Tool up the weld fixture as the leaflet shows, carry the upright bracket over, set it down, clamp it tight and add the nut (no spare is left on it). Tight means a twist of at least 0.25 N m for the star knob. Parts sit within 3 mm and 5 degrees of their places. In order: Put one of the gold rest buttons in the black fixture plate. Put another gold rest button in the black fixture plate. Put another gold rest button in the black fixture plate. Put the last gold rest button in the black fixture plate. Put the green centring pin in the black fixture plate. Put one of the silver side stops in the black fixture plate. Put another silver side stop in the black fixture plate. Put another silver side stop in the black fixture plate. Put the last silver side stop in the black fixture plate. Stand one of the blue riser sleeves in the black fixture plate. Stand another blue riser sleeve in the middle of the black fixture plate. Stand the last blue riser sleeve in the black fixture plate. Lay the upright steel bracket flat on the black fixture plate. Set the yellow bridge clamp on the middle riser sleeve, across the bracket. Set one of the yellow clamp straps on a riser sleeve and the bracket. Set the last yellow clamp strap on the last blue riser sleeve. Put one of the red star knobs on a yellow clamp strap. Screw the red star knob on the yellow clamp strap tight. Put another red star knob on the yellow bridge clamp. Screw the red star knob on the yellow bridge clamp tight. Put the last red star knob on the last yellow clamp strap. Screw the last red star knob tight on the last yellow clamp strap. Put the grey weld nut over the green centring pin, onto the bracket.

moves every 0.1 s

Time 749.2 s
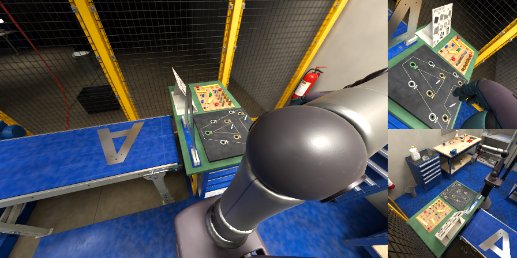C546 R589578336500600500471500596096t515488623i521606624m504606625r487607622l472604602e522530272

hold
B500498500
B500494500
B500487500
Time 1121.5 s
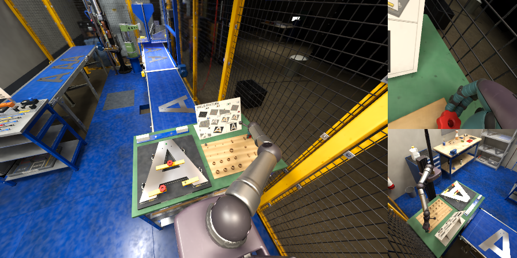C546 R615716436499600500565500576033t515522624i524570625m506571625r490540563l479539557e581628333

Ri498487497m500486495r500500497l501501498
Rr500500497l500500498
hold
Rr500500497l500500498
hold
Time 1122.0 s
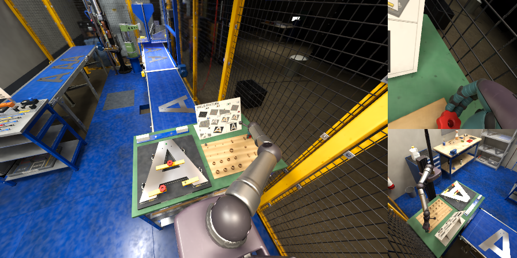C546 R615716436499600500565500576034t515522624i523571625m506571625r490540560l479539554e581628334

hold
R500487498r499501498l500501498
R500474498
R500455498
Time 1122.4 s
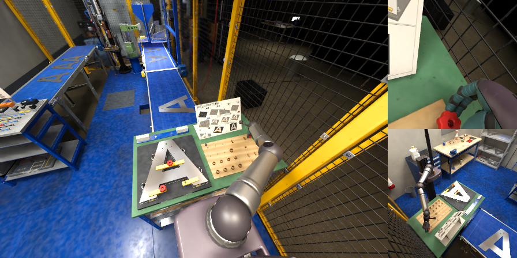C546 R615714436500600500565500576034t515522624i523571625m506571625r490541557l479540552e582626333

R498443497500501500500t501527492r500501499l500501499
R490438490500505502500
R482442479500510504500
R472458468500516506500t503531490i498485496m500484495r500502499
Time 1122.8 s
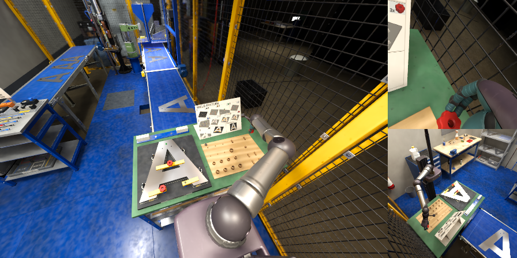C546 R613697435499600501567500574034t515522624i523570625m506571625r490542556l478542551e586611328

R466475460499520508500t503535487i498483495m499482493
R462488456499523509500t504538484i498481494m499480492e506463481
R460494454499524509500t504538485e505469482
R457496452499524509500
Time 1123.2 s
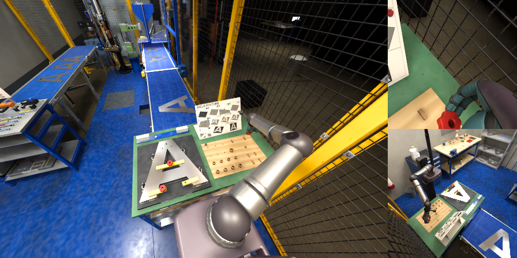C546 R601688421489599502583508555033t514523624i524570625m506572625r490543556l478542551e589596322

R453496450499523509500
R449497448499520508500
R446497448499516506500
R444498448499512504500
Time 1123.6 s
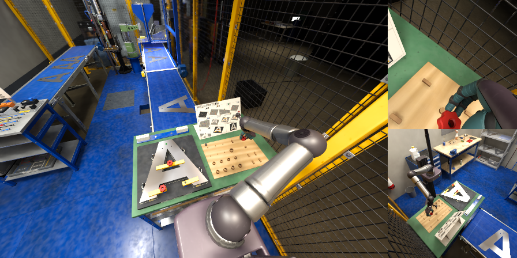C546 R585687405482598505593515534033t514523624i524570625m506571625r490543556l478542551e588586317

R442498450499508503500e493476491
R441499452499503501500e492480494
R440499453499499500500e490482498
R438499454499496498500e487483503
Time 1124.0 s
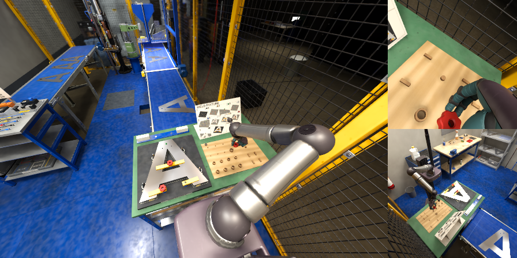C546 R566686390481598506594517529033t514523624i524570625m506571625r490543556l478542551e586578314

R437499455499493497500e485485508
R437499456500491497500e482488512
R438500457500490496500t503531489i498485496m500483494e480491517
R437500457500489496500t503526492i498487497m500486495e477494521
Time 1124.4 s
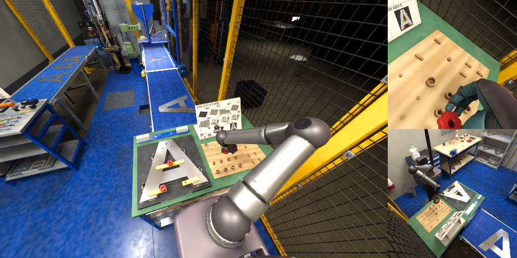C546 R546686376484599504592513537033t514523624i524570625m506571625r490543556l478542551e580574318

R437500457499489496500e474498526
R437499457499489496500e470501531
R438499457500490496500e465504535
R438500457500489496500e459508539
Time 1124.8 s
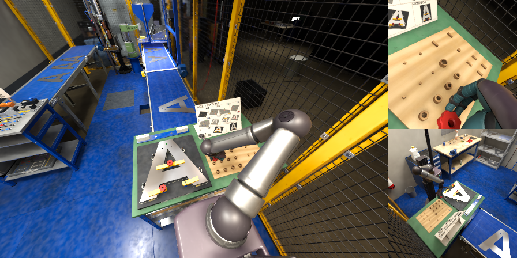C546 R526687362489599502588509547034t515523624i523571625m506572625r490543556l478542551e571574327

R438500457500489496500t503529491i499485496m500485495e452511541
R438500457499489496500t502527492i499486496m500486495e445514541
R438500456499489495500e437517541
R439500456499490495500t503529491i498486496m500485495e430520538
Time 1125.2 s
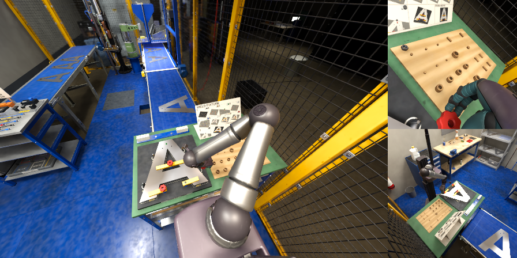C546 R506687348493600501581505558034t514522624i524570625m506571625r490543556l478542551e554578341

R439501457500490496500t503527492i498487497m500486495e424522534
R441506459500490496500t503529490i498486496m499485494e420526529
R447513462500491496500t503527492i498487497m499486495e420530523
R461522472500493497500e436532517
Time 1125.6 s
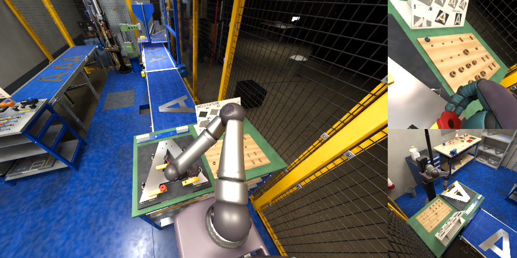C546 R487688335498600501575501567034t514522624i524570625m506571625r490543556l478542551e529586351

R478527483
R491521492
R498512496
hold
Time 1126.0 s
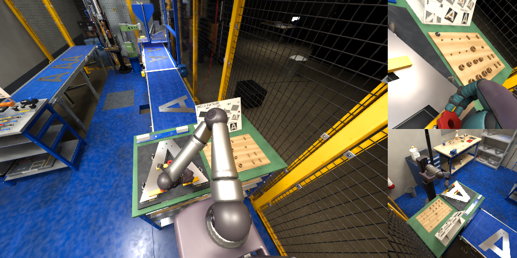C546 R481695331500600501572499569034t514522624i524570625m506571625r490543556l478542551e518593354

hold
hold
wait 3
R502500500
R503500500
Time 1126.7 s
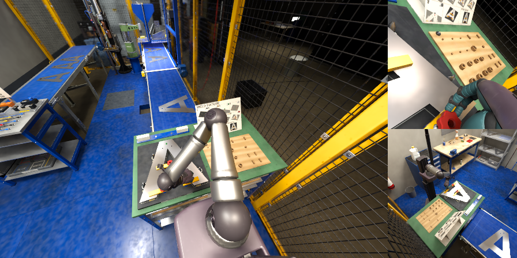C546 R481696331500600501572500569034t514522624i524570625m506571625r490543556l478542551e518594354

hold
hold
Rt504527491i498487496
hold
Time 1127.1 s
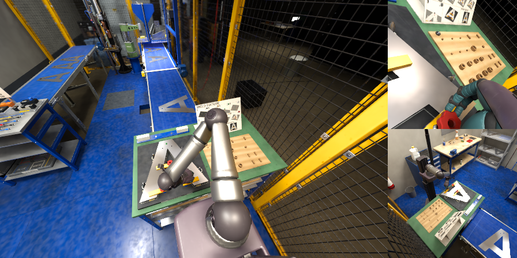C546 R481696331500600501572500569034t514522624i524570625m506571625r490543556l478542551e518594354

hold
R501499500500478500500
R501499500500457500500e507482495
R501499499500440500500
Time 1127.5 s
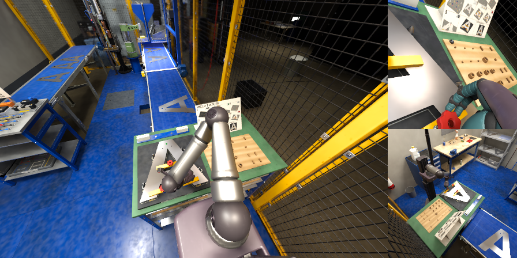C546 R482696331500600500551500586034t515522624i524570625m506571625r490543556l478542551e519591354

R501499498500435500500t503531490i498484496m500484495e522470489
R501499498500433500500t504535488i498482495m500482494
R501498498500436500500t504538485i498480494m499480492e540465481
R502498497501453500500
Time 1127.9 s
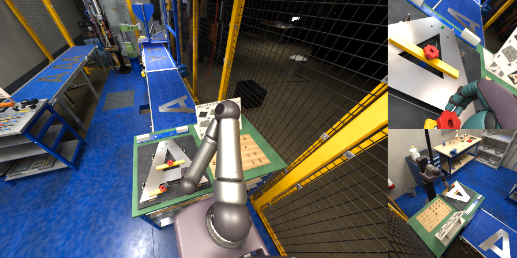C546 R481696332500600500481500598033t515523624i524570625m506571625r490543556l478542551e527581349

R502498497501473500500i497481494
R501499497
Rt504535487i498482495m500482493
Rt503527491i499486496m500486495
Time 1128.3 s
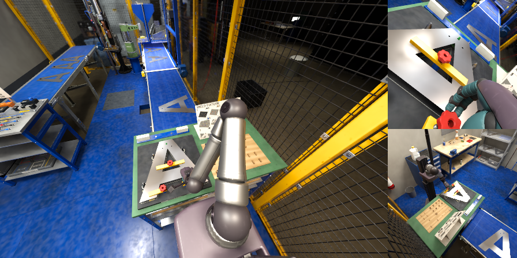C546 R481696331500600501466499594033t515522624i524570625m506571625r490543556l478542551e532577347

Rt502527492i498487497
R500502499
R498507500
R497511501
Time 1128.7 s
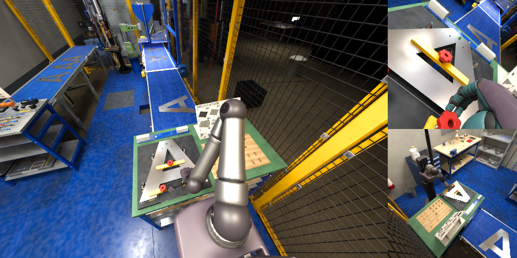C546 R481697331500600501466499594034t515522624i523570625m506571625r490543556l478542551e531578348

R498513501
R500511500
hold
hold
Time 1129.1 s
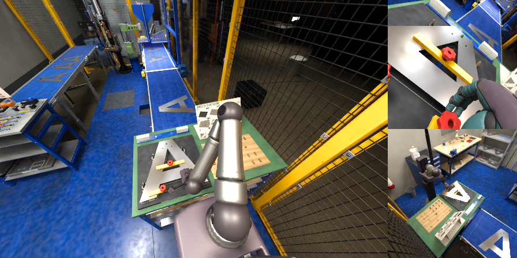C546 R480700331500600500466499594034t515522624i523570625m506571625r490543556l478542551e530583350

Rt502529491i499486496
Rt503533488i499483495m500484494
Rt502529491i499486496m500486495
Rt503535488i498483495m500483494
Rt503539485i497481494m500481493
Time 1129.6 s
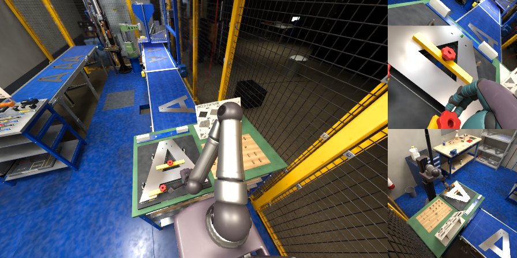C546 R480700331500600501466499594033t515522624i524570625m506571625r490543556l478542551e530583350

R502500500500504500500
R502500501500523500500
R502500501500545500500e477529513
R502500501500562500500
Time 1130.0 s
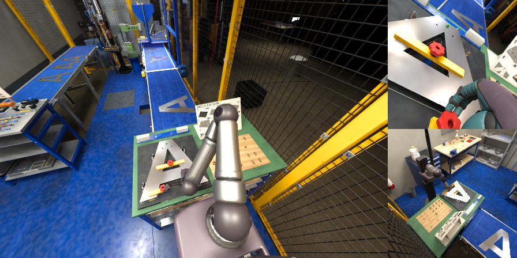C546 R480700332499600500495500600033t514522624i524569625m507570625r490543556l478542551e527586352

R502500500500571500500
R502500499500574499500e481544512
R502499499500574499500t505538485i498484494m499483493
R502499498499574499500
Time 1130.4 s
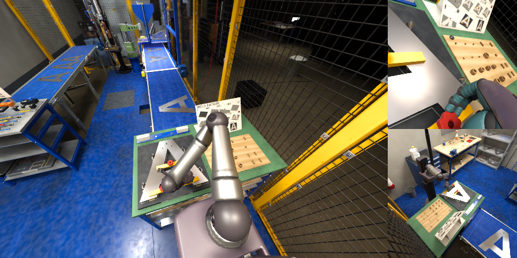C546 R481700332499600501569500572033t513522624i524569624m507571625r490543556l478542551e521600356

R503499498499574500500t506536486i498484495e503519503
R502499498499575500500t506537486
R502499498500575500500t506539485i498483495m499482493
R501499498500575500500
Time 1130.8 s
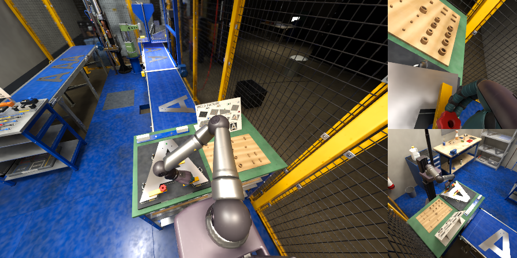C546 R481700332499600501600501497033t515522624i524569625m507571625r490543556l478542551e523605357

R501499498499574500500
R501499498499574500500e546515497
R501499499499573500500t504532489i497486496m498485495
R500499499499573501500t504529491i497488497m498487496
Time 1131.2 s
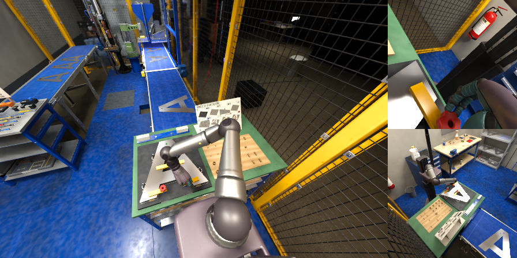C546 R481701331500600501565500424033t515522624i524569625m506571625r490543556l478542551e536610356

R500499499500573501500t504533489i497486496m499485495e564508484
R500499499500574501500t503528492i498488497m500488496
R500499499499574501500
R500499500499574501500
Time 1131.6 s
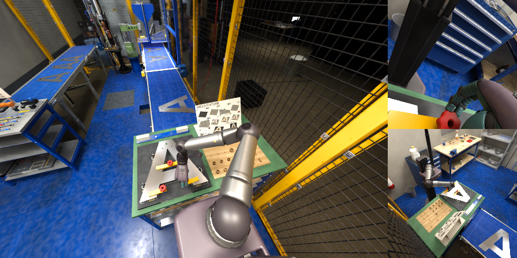C546 R481701331500600501487501401034t516522624i524570625m506571625r490543556l478542551e557611350

R500499500499573501500t502528491m500487495e562492464
R500499500500573501500
R500499500500572501500t503531489i498485495m499485494
R500499500500564501500t503535487i498483495m499482493
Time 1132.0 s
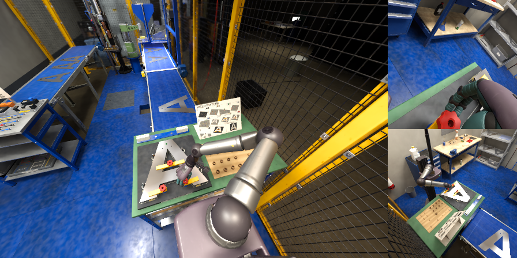C546 R481701332501600500419501442033t515523624i524570625m506571625r490543556l478542551e575606339

R500499500500555501500t504538485i498481494m499480493
R500500500500548501500t504536487m499481493
R500499500500536501500t501518495i498491498m499491497
R500498500501521501500t500499500i499500500m499500500
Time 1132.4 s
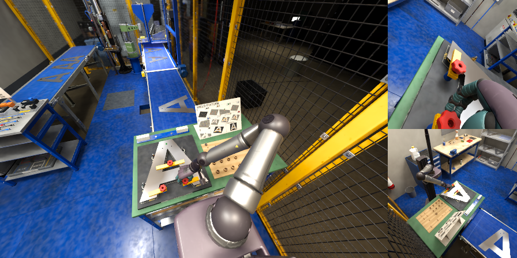C546 R481701331500600500401500489034t515522624i524570625m506572625r490543556l478542551e570587337

Rt500498500i500503500m500502500
R501499501501503500500t500496500i500505500m500504500
R501499500t500494500i500507500m501506500r500498502l500499502
Rr500499504l500499503
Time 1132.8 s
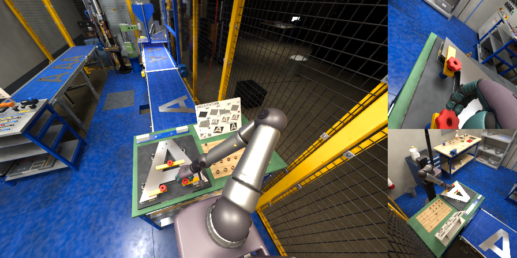C546 R481701332500600500400500494046t515516624i524577625m506577625r490542557l478541552e564581337

Rt500498500i500502500m500502500r500498507l501497504
Rl501499505
R500500498500491500500r500500504
R500500498500478500500r500500502l500500503e545553492
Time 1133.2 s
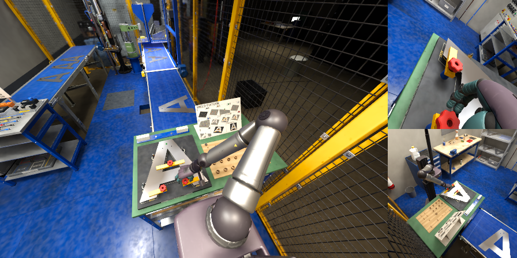C546 R481701331500600500401500489048t515515624i524578625m506578625r490541563l479539557e566582337

R501500499500466500500r500500502
R501499501500455500500l500500502
R500498500500444500500r500500502
R499498500500435500500r500499501
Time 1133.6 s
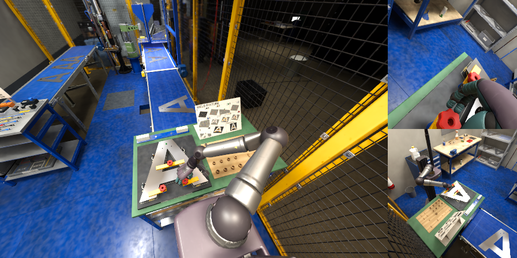C546 R481701332500600501419501442048t515515624i524578625m506578625r490541566l478539559e577604337

R499499499499429500500
R499499499499427500500
R499499498499426500500
R500499498500426499500e432504533
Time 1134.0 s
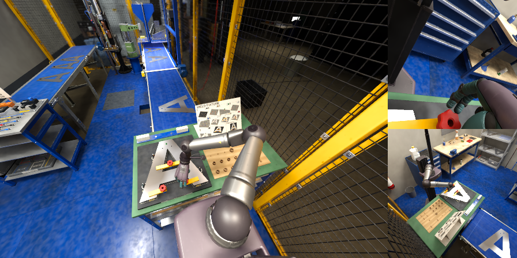C546 R481701332499600501477500403048t515515624i524578625m506578625r490540566l478539559e563612347

R500499499500426499500
R500499499501426499500
R500500499501426499500e435493517
R500499500501426498500
